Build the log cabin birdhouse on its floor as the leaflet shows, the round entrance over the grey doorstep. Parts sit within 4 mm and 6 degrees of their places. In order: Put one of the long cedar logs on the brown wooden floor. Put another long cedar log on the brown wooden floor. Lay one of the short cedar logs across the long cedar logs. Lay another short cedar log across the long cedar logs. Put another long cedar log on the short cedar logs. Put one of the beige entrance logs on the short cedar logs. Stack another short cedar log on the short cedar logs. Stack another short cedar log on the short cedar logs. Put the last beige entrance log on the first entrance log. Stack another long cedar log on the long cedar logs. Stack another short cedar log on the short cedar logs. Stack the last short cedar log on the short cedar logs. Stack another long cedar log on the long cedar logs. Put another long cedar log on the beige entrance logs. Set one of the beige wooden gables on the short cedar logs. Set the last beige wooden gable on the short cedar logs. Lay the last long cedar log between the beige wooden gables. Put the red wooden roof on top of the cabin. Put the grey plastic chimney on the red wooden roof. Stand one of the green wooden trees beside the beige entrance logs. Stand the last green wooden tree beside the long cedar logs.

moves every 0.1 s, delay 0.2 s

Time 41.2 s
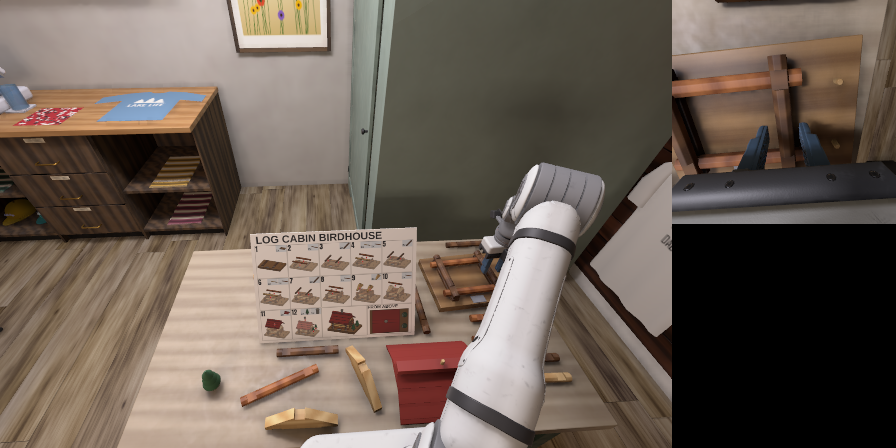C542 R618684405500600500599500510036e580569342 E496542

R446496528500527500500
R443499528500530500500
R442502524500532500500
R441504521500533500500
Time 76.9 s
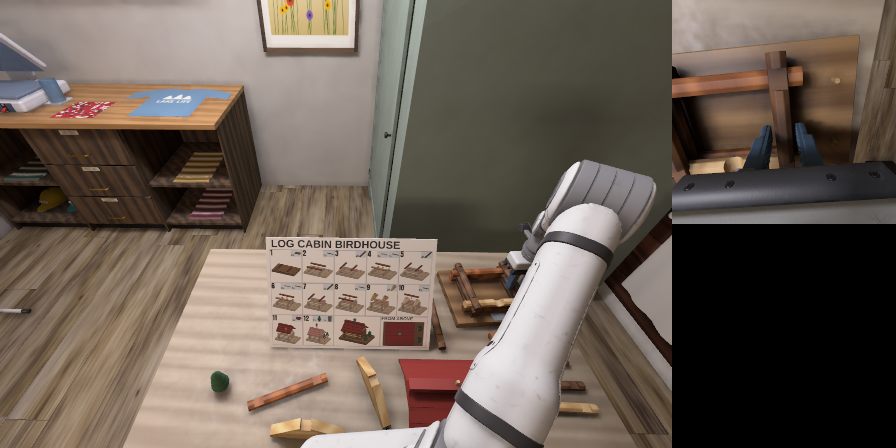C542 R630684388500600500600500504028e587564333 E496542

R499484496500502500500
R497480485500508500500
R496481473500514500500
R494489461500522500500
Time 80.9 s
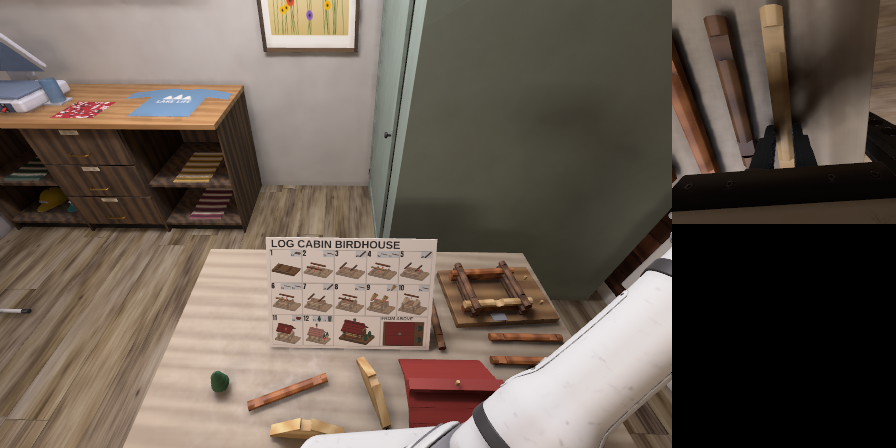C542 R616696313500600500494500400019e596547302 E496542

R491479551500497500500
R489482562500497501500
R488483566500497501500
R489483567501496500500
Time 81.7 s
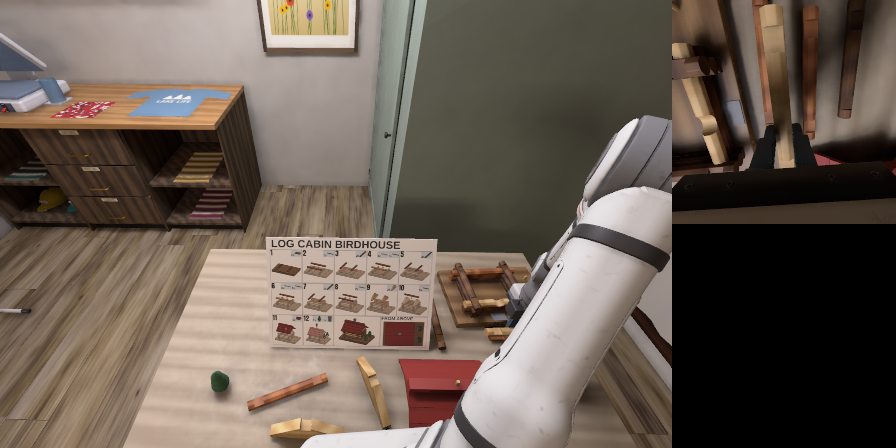C542 R610680354501600500501500400019e578542316 E496542

R495494532
R497499519501499500500
R499501509
hold
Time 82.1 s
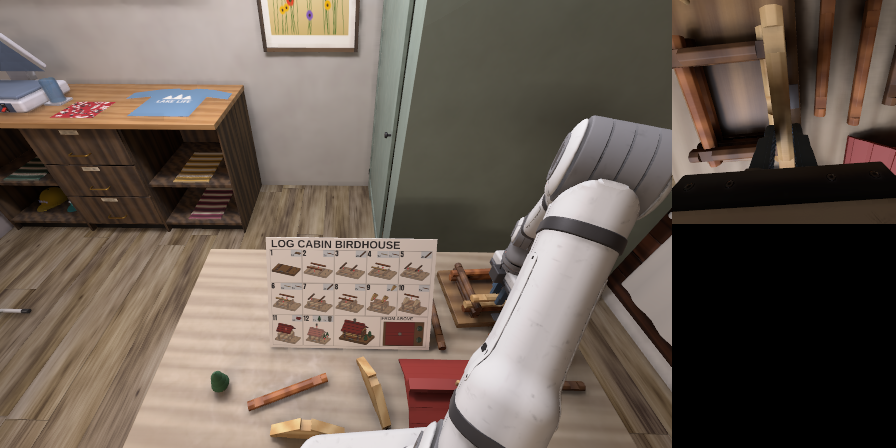C542 R607675373500600499504499400019e574545324 E496542

hold
hold
R500505499
R500510499
R500512499
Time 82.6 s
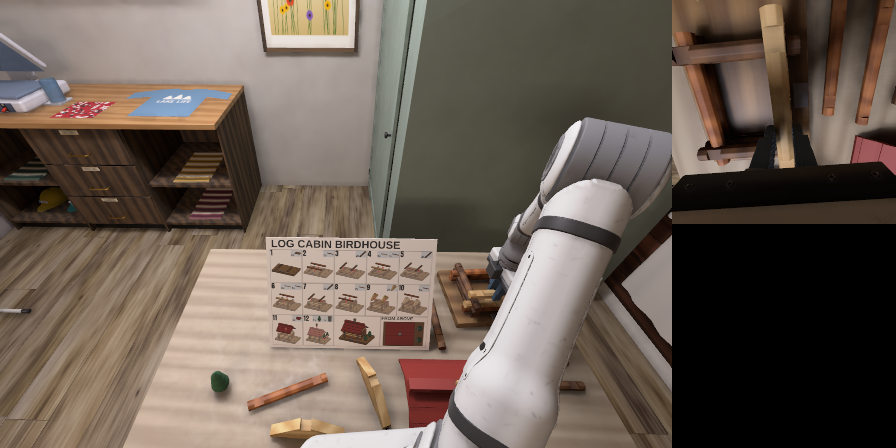C542 R607676376500600500504500400019e574546325 E496542

R500510499
R500508499
R500505499
hold
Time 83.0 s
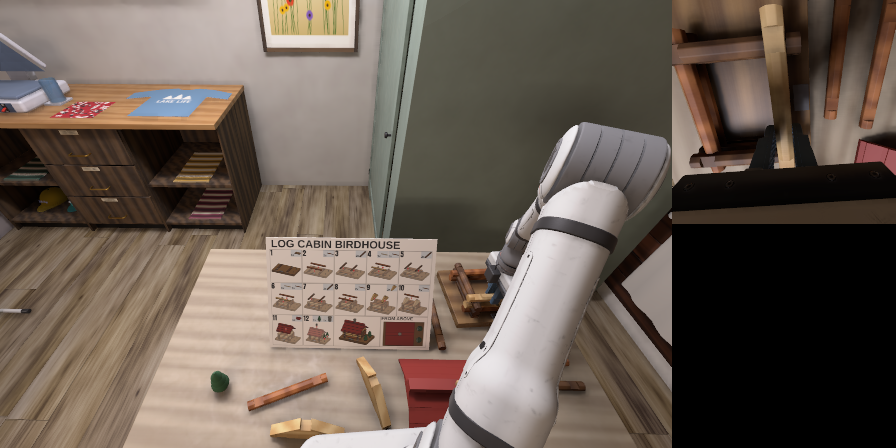C542 R607680375500600500504500400019e575548327 E496542

hold
R500500500
hold
R500500500500500500515
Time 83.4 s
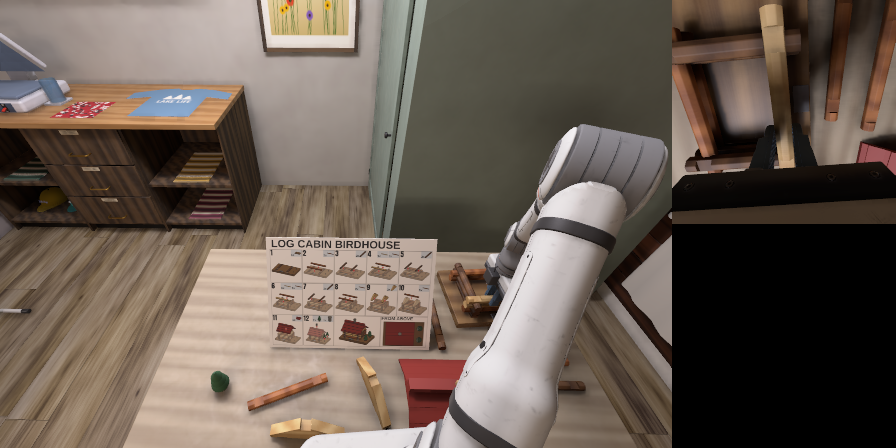C542 R607681375500600500504500400019e575549327 E496542

R500500500500500500509
hold
hold
hold
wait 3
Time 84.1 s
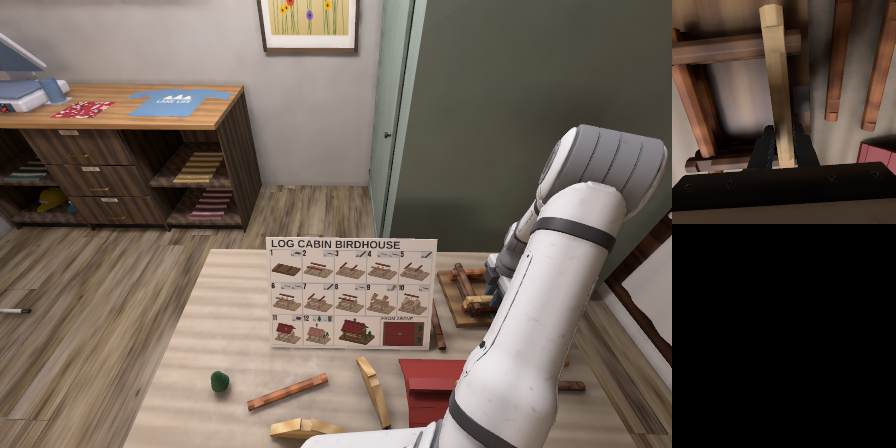C542 R607681375500600500504500400026e575549327 E496542

R500498500500500500508
R500491500
R499481500
R495470504500501500500
R490464510
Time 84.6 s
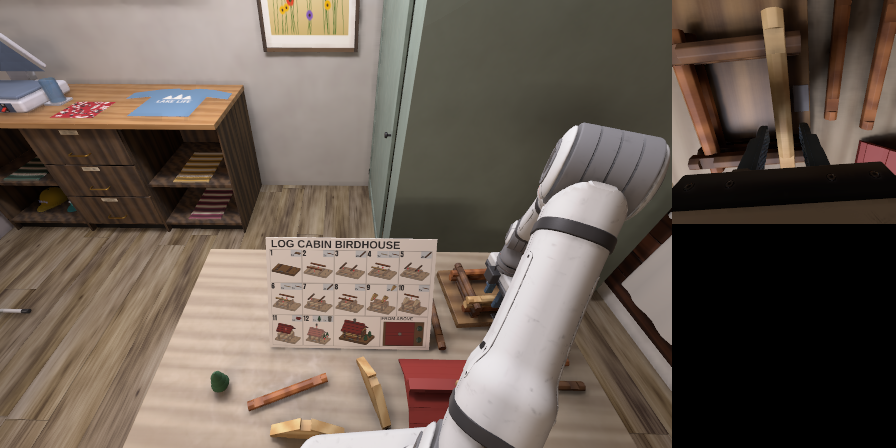C542 R607679375500600500504500400036e575548327 E496542

R482467520500501500500
R474476530500502500500
R468489539500503500500
R463499543500503500500
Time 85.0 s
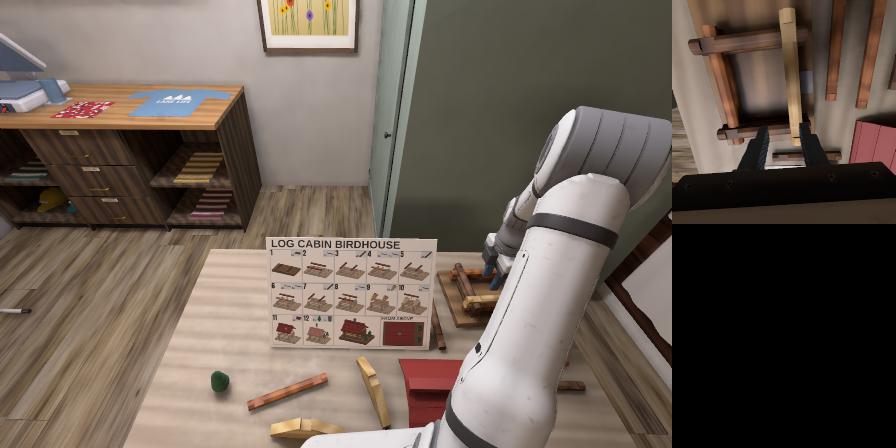C542 R601666381500600500503500400036e569542323 E496542

R458506542500503500500
R453508540500503500500
R448510534500503500500
R444512529500503501500
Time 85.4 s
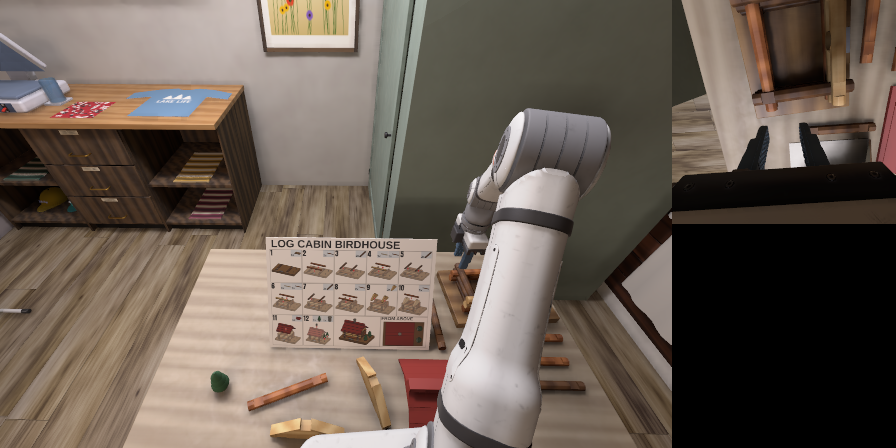C542 R585665398501600500498500400036e561545331 E496542

R442514524501504501500
R441515520501504500500
R440515517501504500500
R439515515500503500500
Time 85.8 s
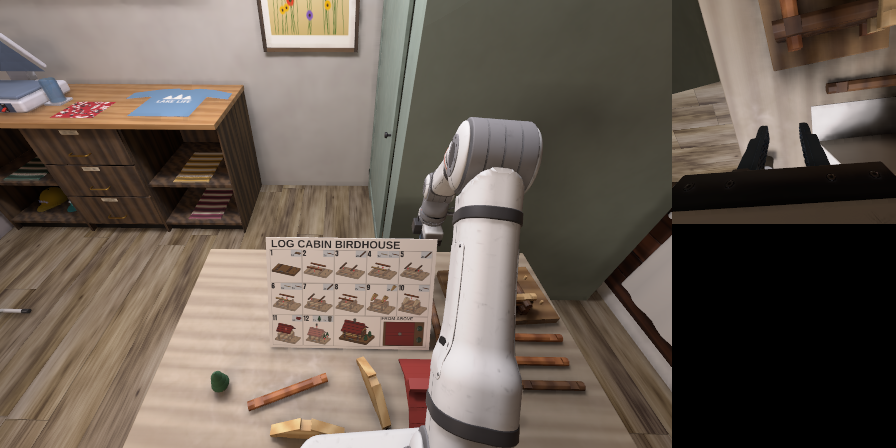C542 R562671410500600500493500400036e550551340 E496542

R439516514500503501500
R439517513500504501500
R438517514501504500500
R437516514501503500500
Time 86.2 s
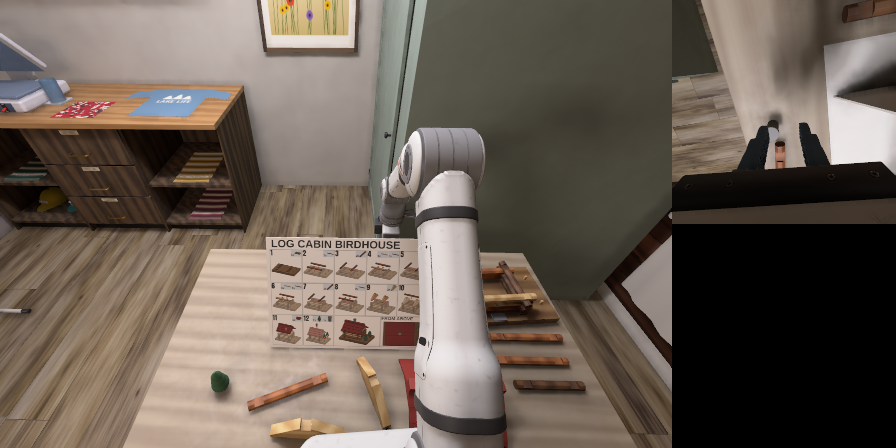C542 R536677417500600500488500401036e537557346 E496542

R436516514500502501500
R439516513500502501500
R448515512500502500500
R459512510501502500500
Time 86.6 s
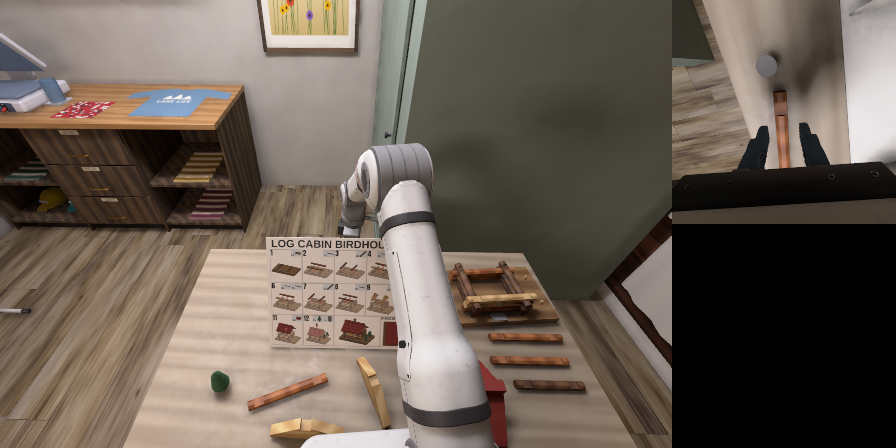C542 R510684423500600500483500401036e523565352 E496542

R474510506
R486508503500501501500
R494505501
hold
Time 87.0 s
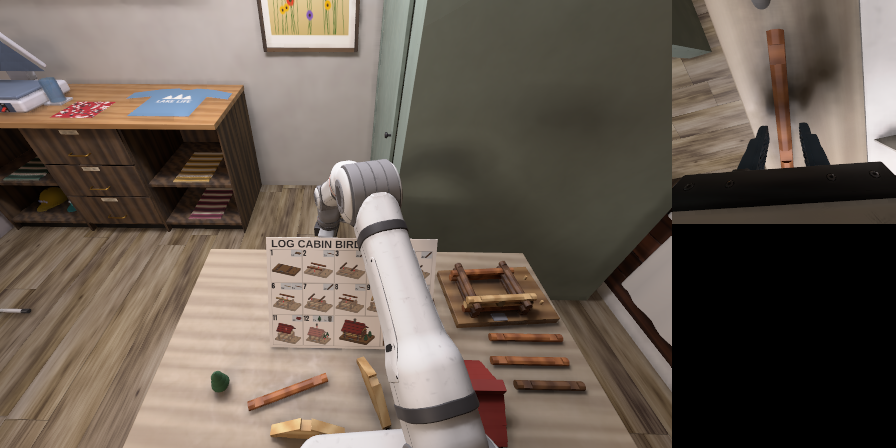C542 R495690427501600500481500402036e513574354 E496542

hold
hold
hold
R501504499
R502509500
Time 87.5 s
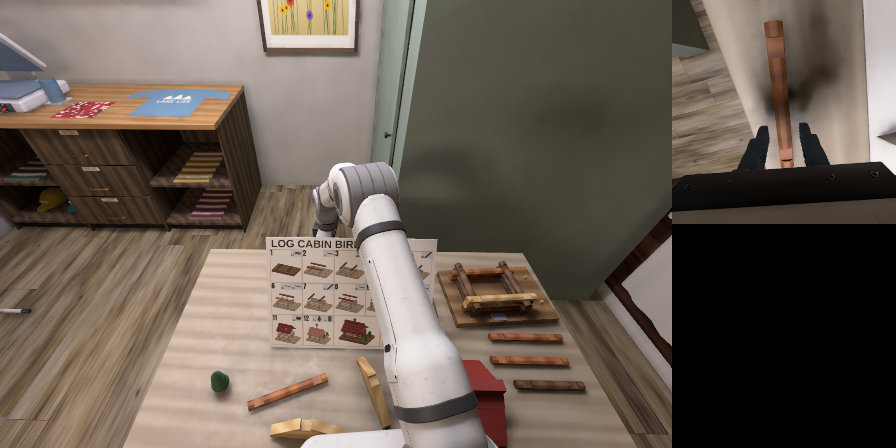C542 R494690427500600500481500402036e512576355 E496542

R502513500
R500513501
R499510501
R500507501501500500474
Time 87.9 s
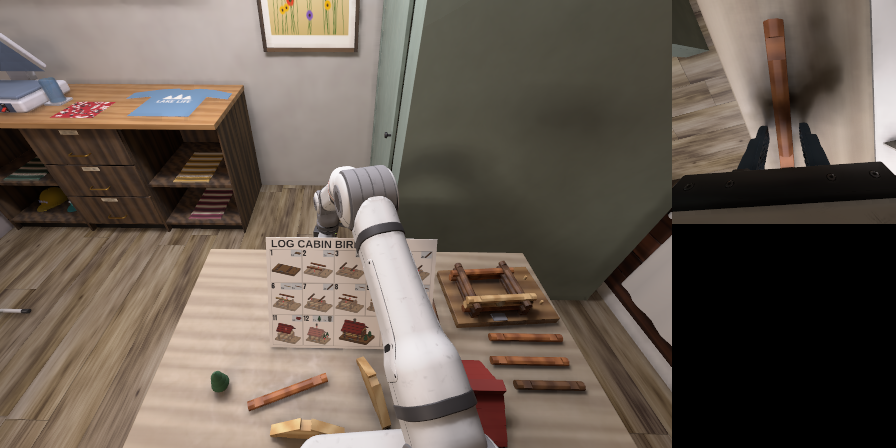C542 R494694427500600500481500402036e512578356 E496542

R500504500
R500501500500500500500
hold
hold
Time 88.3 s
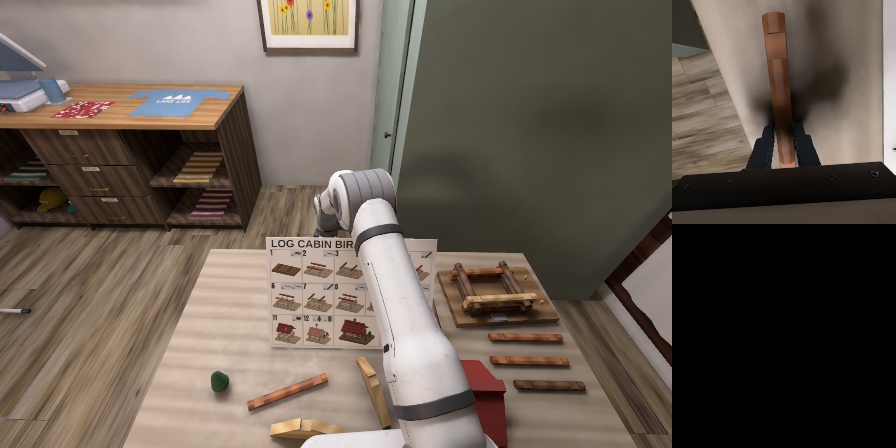C542 R494697428500600500481500402020e512580357 E496542

hold
R500498499
R501492499
R503485498
R511479491
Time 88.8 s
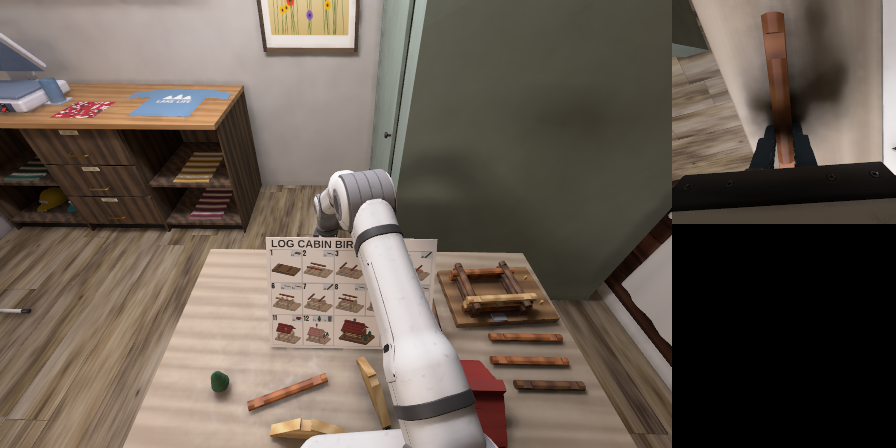C542 R494697428500600500481500402019e512580357 E496542

R522478481500499500500
R534477472500498500500
R543479465500497500500
R547481465499496500500
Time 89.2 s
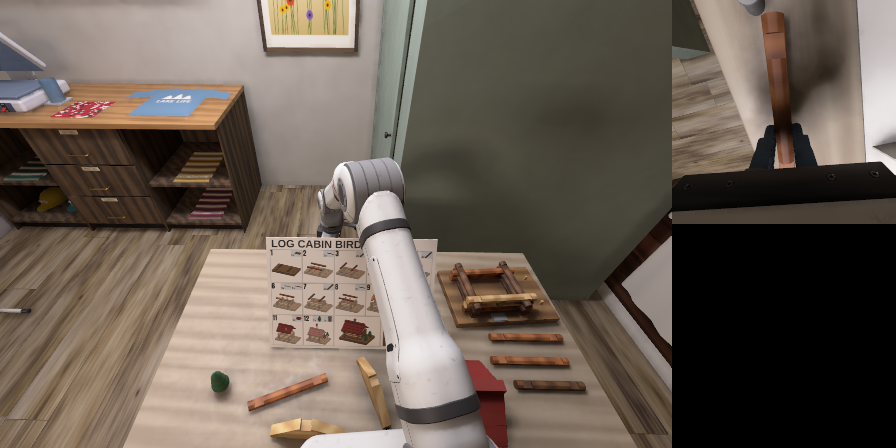C542 R499690424500600500481500402019e515571353 E496542

R550482469499496499500
R553485476499497499500
R555487480499497500500
R558490485499496500500
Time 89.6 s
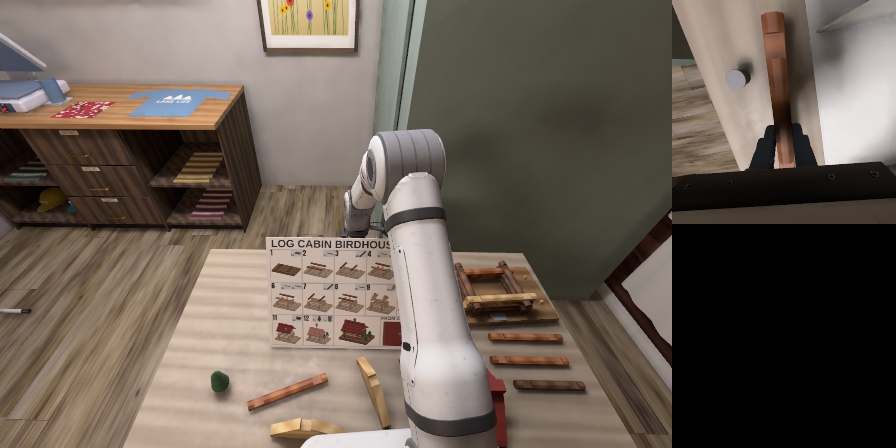C542 R518681410500600500486500401019e525556345 E496542

R561491490500496499500
R562494495500496499500
R562497498500496500500
R563498501500496500500
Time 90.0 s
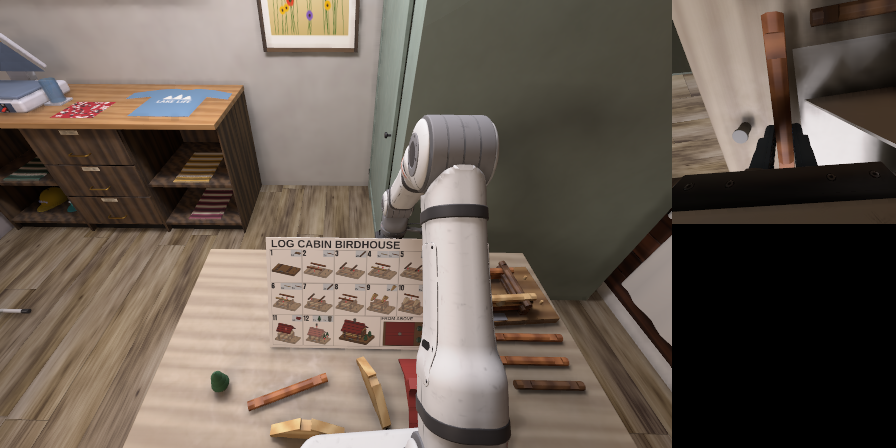C542 R542677403500600500491500400019e538549340 E496542

R564497503500496499500
R563496502500496499500
R561496501500496499500
R560496499500497500500
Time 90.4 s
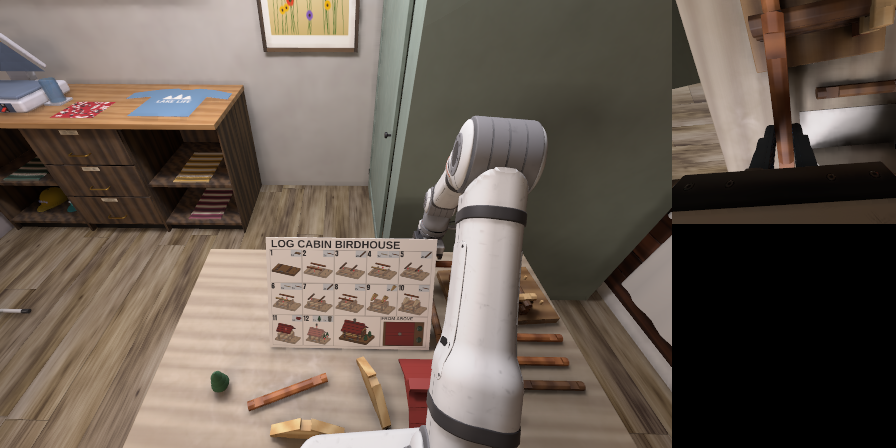C542 R568676403500600500497500400019e552551339 E496542

R558497499500497500500
R551497499
R541499500500498499500
R527501500
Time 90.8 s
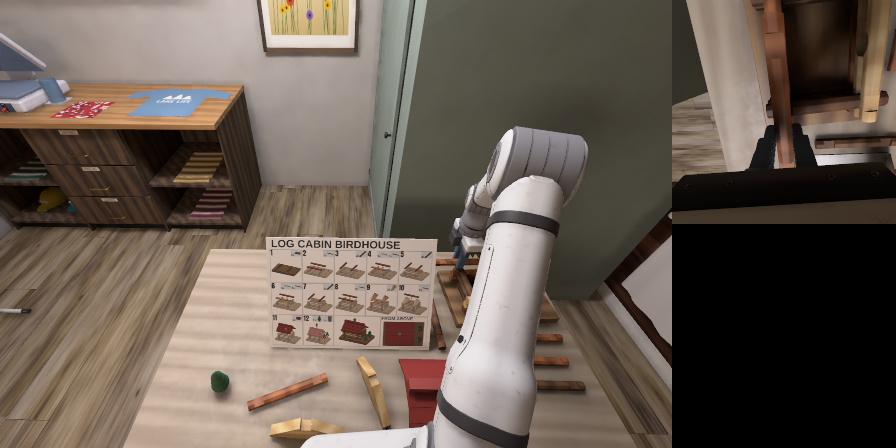C542 R593674403499600500502500400019e566554338 E496542

R516504500
R507503499
hold
hold
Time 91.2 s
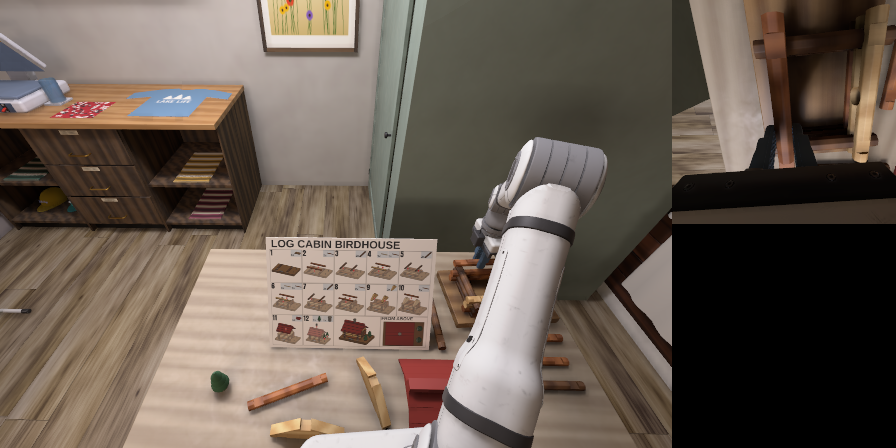C542 R606675402500600500504500400019e572558338 E496542

hold
R500506501
R499512500500499500500
R499513500
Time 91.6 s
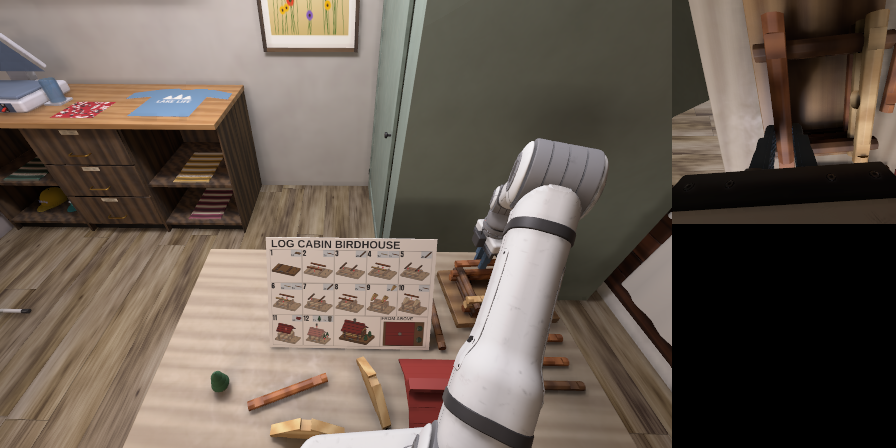C542 R607675402500600500504500400019e572558338 E496542

R499511500
R500508500
R500505501
R500502500
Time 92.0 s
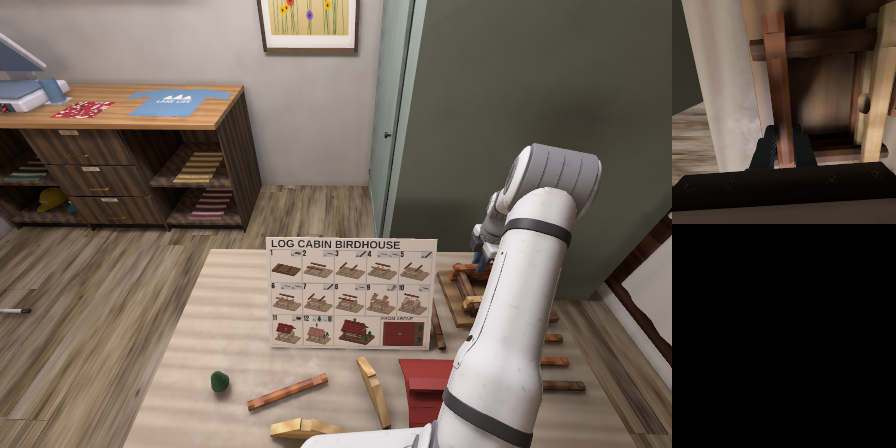C542 R606680402500600500505500400019e573561340 E496542

R500501500
hold
hold
R500500500500500500514
R500500500500500500509
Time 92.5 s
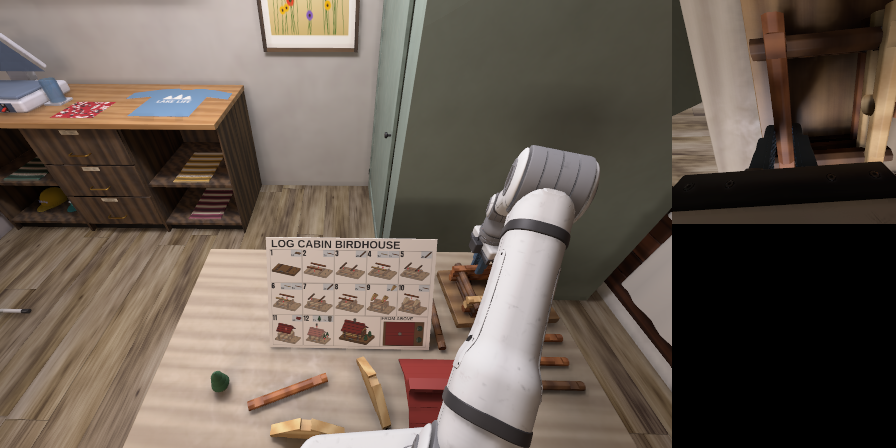C542 R607681403500600500505500400019e574562340 E496542

hold
hold
R500495499500500500508
R501487499
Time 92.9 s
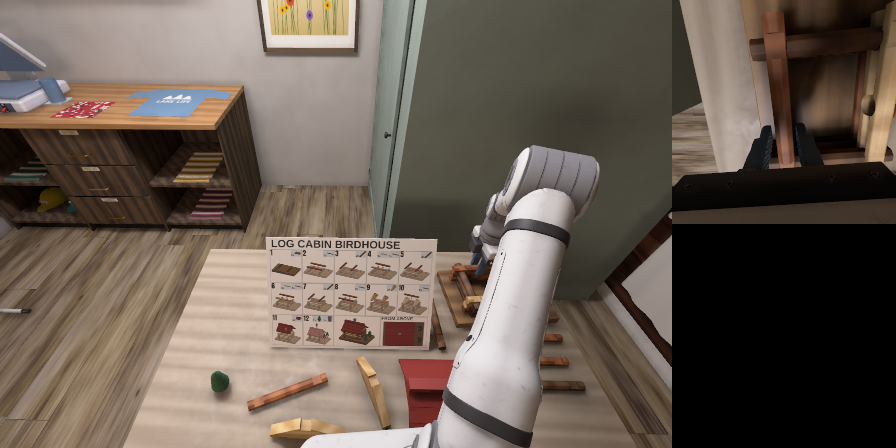C542 R607681403500600500505500400028e574562340 E496542

R502479496
R503472492500501500500
R504473483
R506480472500501500500
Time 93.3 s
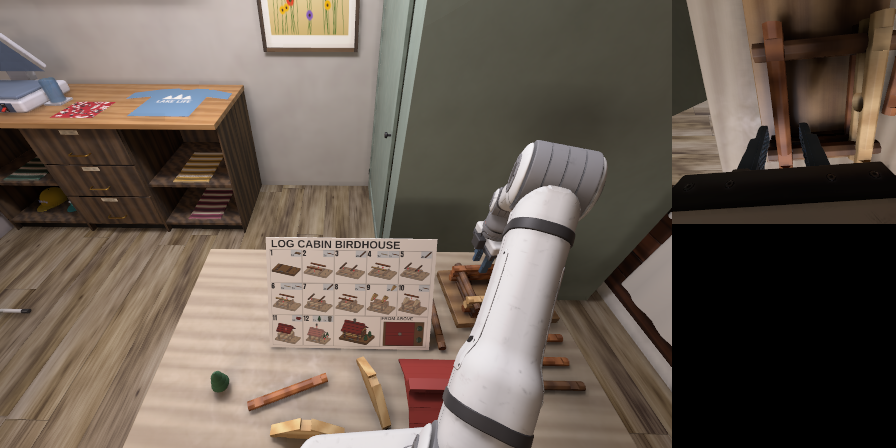C542 R607675402500600500505500400036e573559338 E496542

R508490461
R510500454500501500500
R513508449
R515514446500502500500
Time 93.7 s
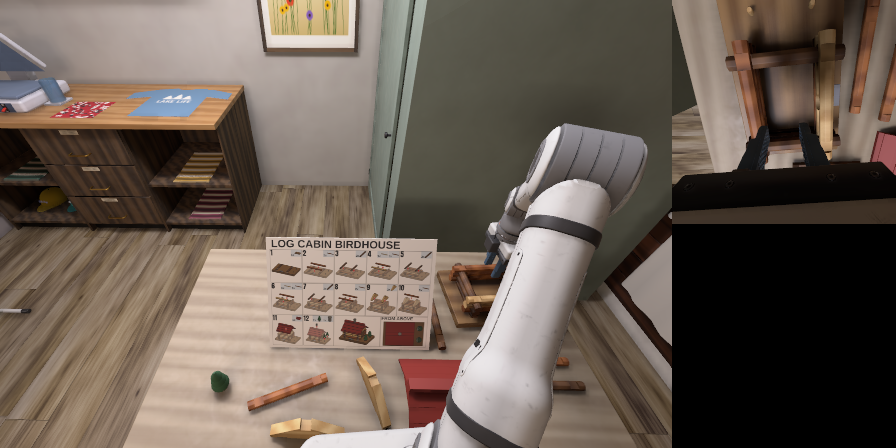C542 R610668389500600500504500400036e573550330 E496542

R515517444499502500500
R514518443499502500500
R513519443
R514519442500502500500
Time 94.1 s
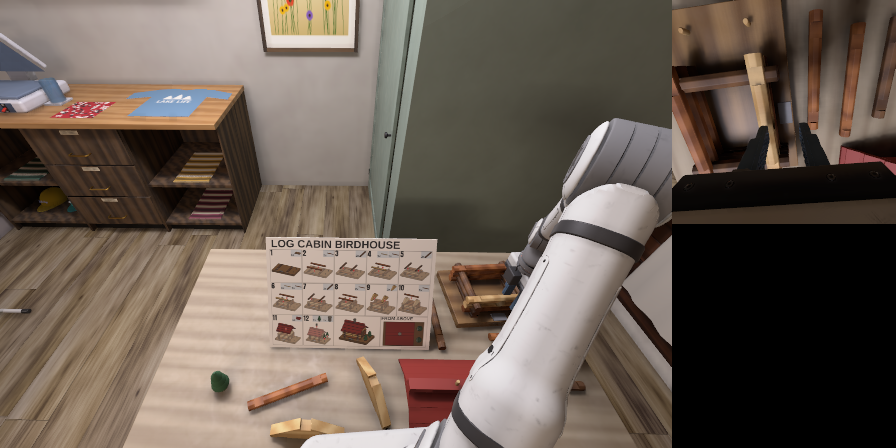C542 R615674366500600500501500400036e577544321 E496542

R514519443
R514519446
R513518453499501500500
R510516461
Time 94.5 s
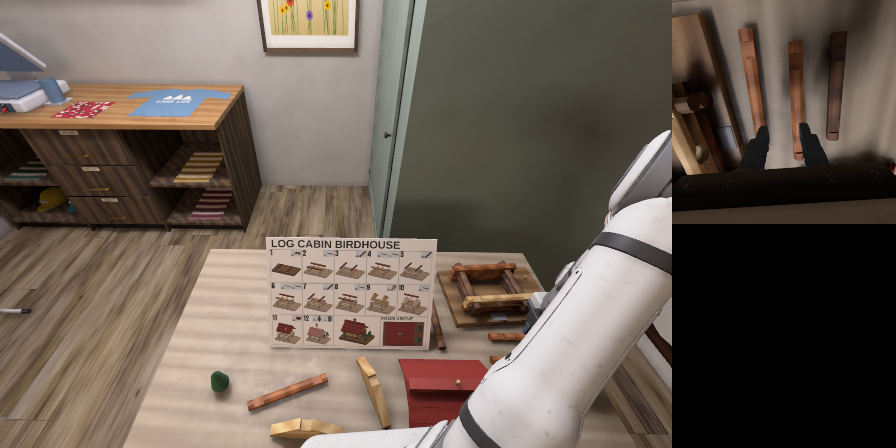C542 R621683342500600501499501400036e585543312 E496542

R507513471
R504510481500501499500
R502506490
hold
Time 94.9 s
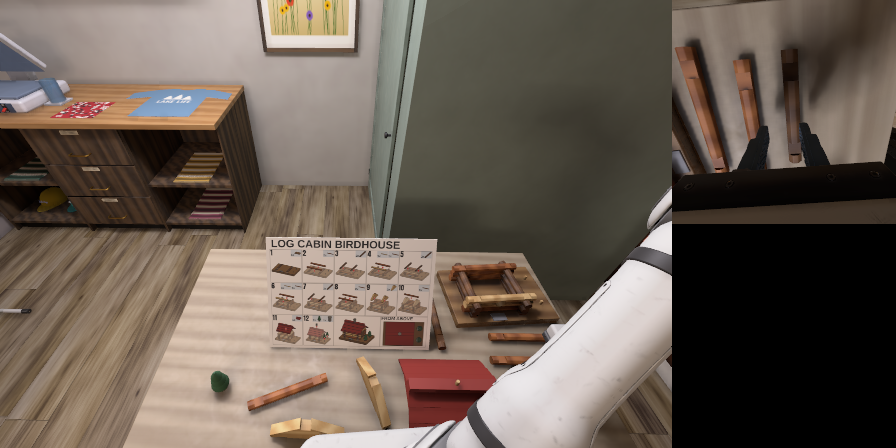C542 R625689327500600500498500400036e592545306 E496542

hold
hold
R501505499
R501510498
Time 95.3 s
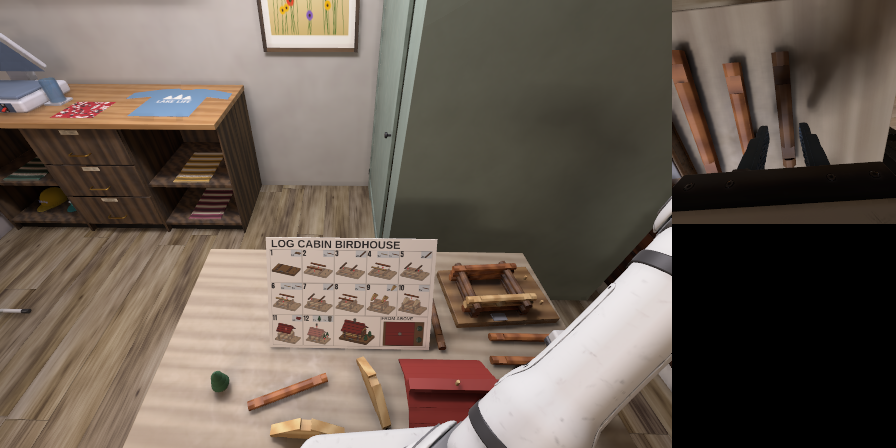C542 R625690325500600500497500400036e594546305 E496542

R501514498
R501515499
R500512499
R500508500500501500474
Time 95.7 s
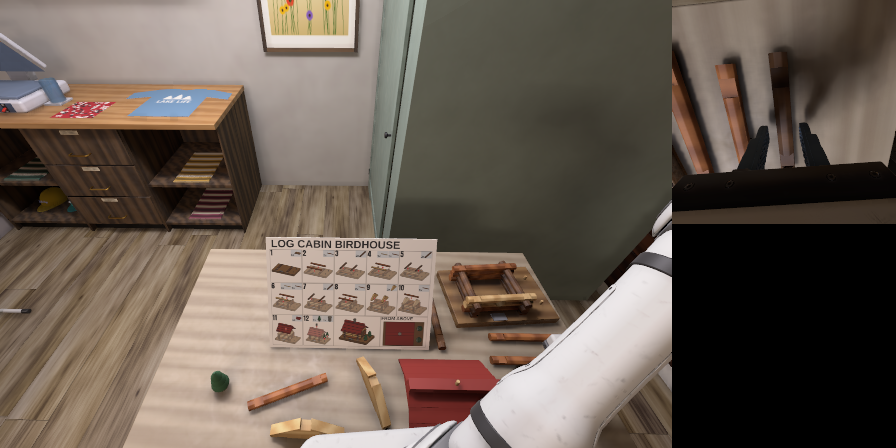C542 R625694325500600500497500400036e596549306 E496542

R500504500
R500501500500500500500
hold
hold
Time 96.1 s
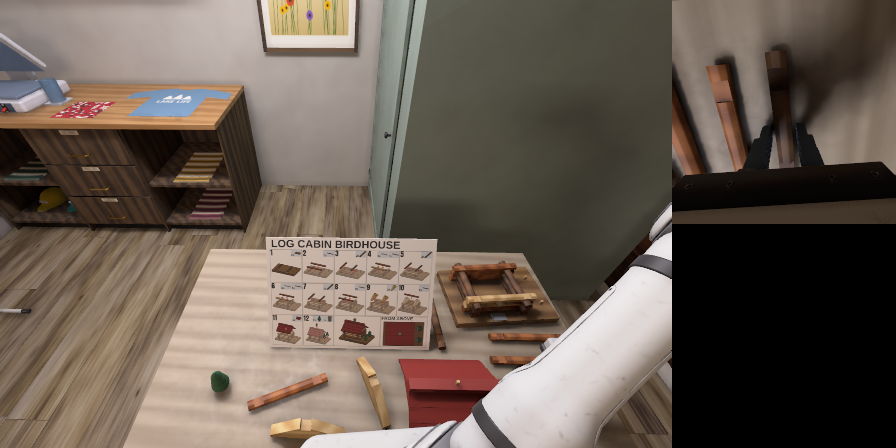C542 R625698325500600500496500400023e598551307 E496542

hold
R500498500
R500492500
R498484501500499500500
R489478508500492500500
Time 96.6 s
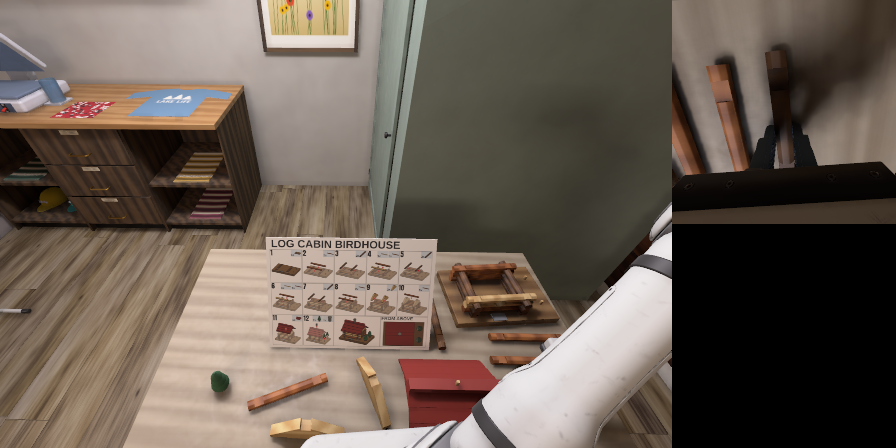C542 R625697325500600500497500400019e598551307 E496542

R477475516500484500500
R467475524499477500500
R463476527500472500500
R463479528500470501500
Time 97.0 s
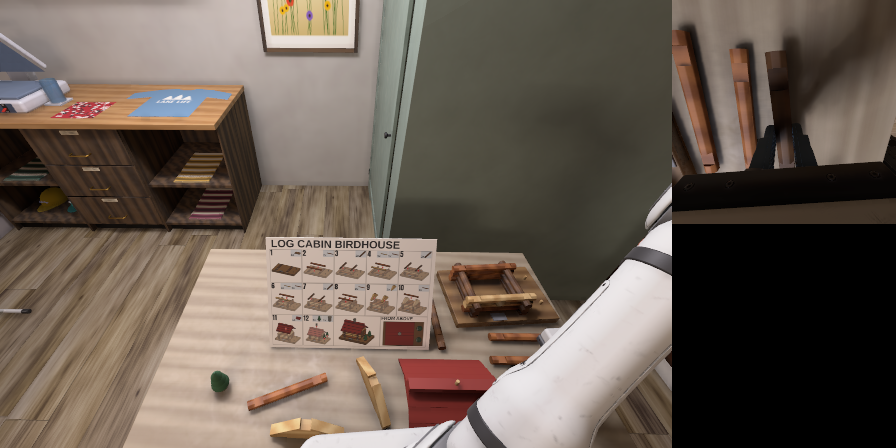C542 R621689328500600500508500400019e591545307 E496542

R466481528500469501500
R471483530500469501500
R475484532500469500500
R480486536500469500500
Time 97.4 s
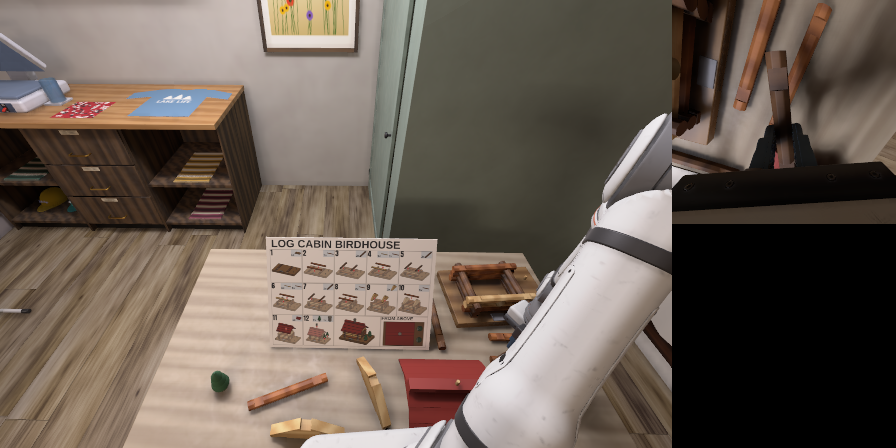C542 R606680340500600500548500412019e577538310 E496542

R484489540500469501500
R489491543500470501500
R493492544501470500500
R496493546501470500500
